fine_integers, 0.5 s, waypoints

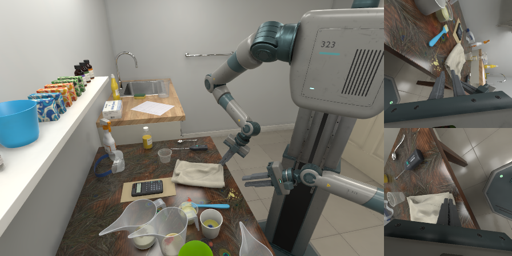R 45 -393 832, 16 -45 -88, -9 88 -47, 2. L 162 -216 881, 8 -86 -50, -4 -50 86, 20. Camera 862 -37 1508, -73 -50 -46, -56 83 0
4502,-39327,83169,-1976,29106,-7151,227,16153,-21636,88089,20967,56,1100,1996

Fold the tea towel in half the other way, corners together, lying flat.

4136,-39657,83135,-2540,32844,-7234,226,16136,-21657,88061,20918,135,1208,1996
